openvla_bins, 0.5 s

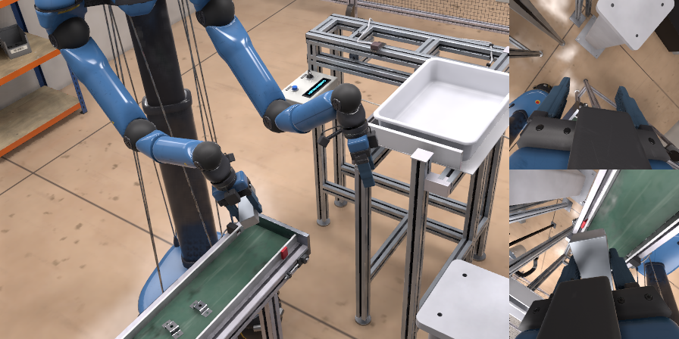R -16 116 1686, 46 68 57, -88 41 23, 51. L 301 12 1617, 33 85 41, -16 48 -86, 79. Camera 1276, -11 -79 -61

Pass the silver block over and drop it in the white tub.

118 112 105 133 159 85 111 81 153 125 104 142 186 214
